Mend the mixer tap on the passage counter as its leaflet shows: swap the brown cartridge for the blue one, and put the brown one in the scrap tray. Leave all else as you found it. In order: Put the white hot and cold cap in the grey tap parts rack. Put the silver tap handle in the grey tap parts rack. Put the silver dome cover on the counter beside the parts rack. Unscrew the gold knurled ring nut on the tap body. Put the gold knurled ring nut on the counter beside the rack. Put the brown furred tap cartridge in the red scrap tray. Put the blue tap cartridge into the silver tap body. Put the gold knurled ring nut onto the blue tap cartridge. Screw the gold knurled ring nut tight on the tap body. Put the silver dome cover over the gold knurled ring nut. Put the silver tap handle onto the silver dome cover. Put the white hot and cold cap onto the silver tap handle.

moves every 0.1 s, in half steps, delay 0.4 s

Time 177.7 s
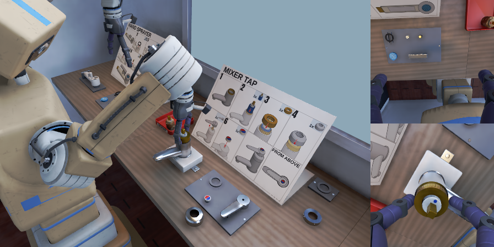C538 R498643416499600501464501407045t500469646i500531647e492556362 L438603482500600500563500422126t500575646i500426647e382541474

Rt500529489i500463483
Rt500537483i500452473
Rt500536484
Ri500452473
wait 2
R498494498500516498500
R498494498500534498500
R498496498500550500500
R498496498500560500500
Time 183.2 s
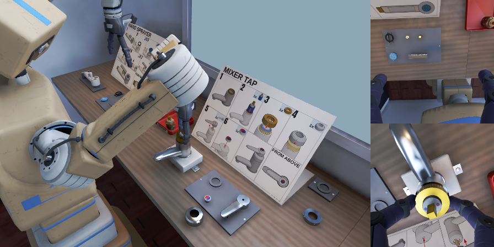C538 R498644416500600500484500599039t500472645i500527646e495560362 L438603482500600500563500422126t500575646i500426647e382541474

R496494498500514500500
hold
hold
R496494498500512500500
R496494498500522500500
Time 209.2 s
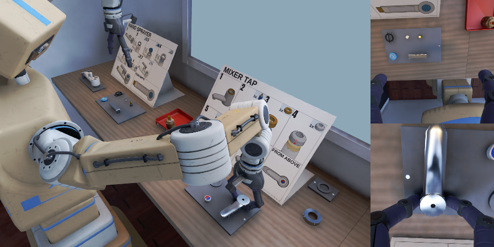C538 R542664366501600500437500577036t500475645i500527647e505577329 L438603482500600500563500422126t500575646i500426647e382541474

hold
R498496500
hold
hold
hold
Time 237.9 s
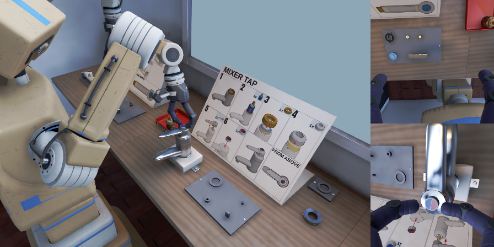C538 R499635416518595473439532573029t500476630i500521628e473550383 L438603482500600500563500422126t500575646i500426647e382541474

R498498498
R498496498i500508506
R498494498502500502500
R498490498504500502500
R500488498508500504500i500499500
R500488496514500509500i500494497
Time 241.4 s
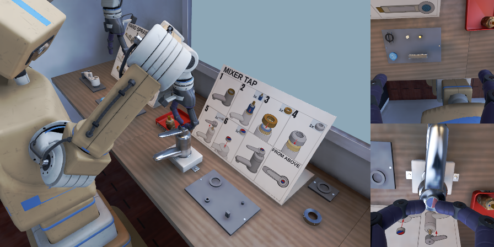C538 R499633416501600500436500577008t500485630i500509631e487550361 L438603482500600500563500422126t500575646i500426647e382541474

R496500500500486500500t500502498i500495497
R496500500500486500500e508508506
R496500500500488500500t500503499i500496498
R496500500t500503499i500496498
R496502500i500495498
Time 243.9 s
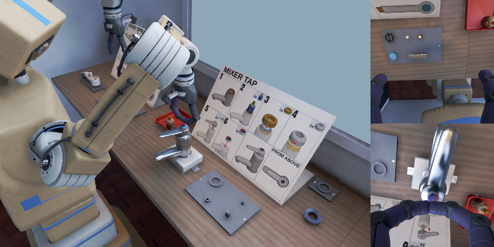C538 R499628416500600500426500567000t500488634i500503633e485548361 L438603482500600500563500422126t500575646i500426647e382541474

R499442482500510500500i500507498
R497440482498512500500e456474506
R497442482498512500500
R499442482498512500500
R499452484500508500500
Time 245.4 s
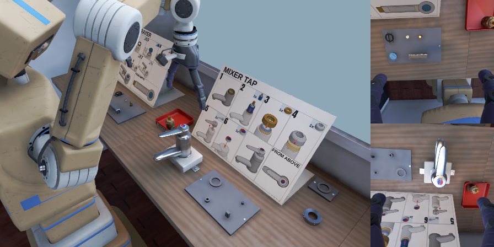C538 R500599409500600500436500577126t500425646i500574647e466537363 L438603482500600500563500422126t500575646i500426647e382541474

hold
hold
hold
hold
hold
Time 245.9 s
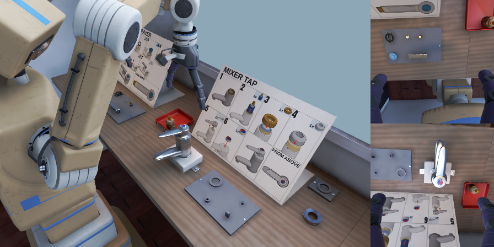C538 R499599409500600500436500577126t500425646i500574647e466537363 L438603482500600500563500422126t500575646i500426647e382541474

done
